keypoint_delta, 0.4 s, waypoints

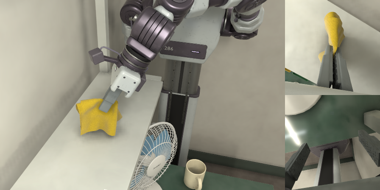R -13 841 804, 0 100 0, -97 0 23, 104. L -83 391 501, -50 87 -8, -6 5 100, 3. Camera 919, 2 57 82, 100 -4 0

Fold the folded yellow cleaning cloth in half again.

R500500500500500500500500500 L496506528510497437510487448
